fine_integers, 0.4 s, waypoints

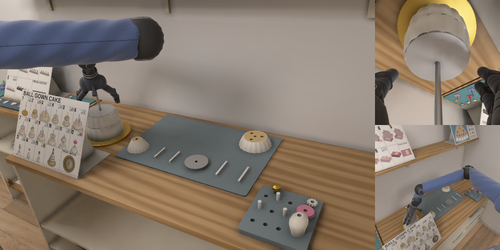R 799 13 168, 31 33 -89, -68 73 4, 144, tips 0 -84 177, 15 83 178, -15 83 178. Base. Camera -150 -1113 788, 72 49 -49, 52 -85 -10
79880,1265,16783,-9761,25289,2792,14424,0,-8395,17700,1517,8262,17767,-1517,8297,17833,0,0,0

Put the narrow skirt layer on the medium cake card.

79673,-7,17881,-9710,25314,2798,13583,0,-7995,17700,1517,7662,17867,-1517,7897,17833,-2,-5,-5
